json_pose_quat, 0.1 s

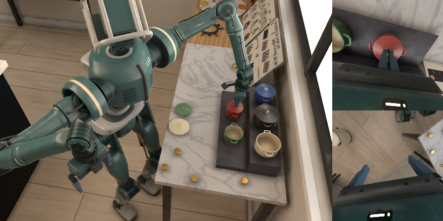R 275 -381 379, 0 0 -100, 0 100 0, 110. L 383 433 106, 0 0 -100, -48 88 0, 5. Base. Camera 737 -598 1216, -41 52 -75, 78 63 1
{"right": {"position": [0.275, -0.381, 0.379], "rotation": [0.000, 0.000, -1.000, 0.000], "gripper": 0.110}, "left": {"position": [0.383, 0.433, 0.106], "rotation": [0.001, 0.246, -0.969, -0.001], "gripper": 0.005}, "base": [0.000, 0.000, 0.000]}

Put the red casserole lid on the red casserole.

{"right": {"position": [0.275, -0.381, 0.380]}, "left": {"position": [0.383, 0.433, 0.104], "gripper": 0.000}}
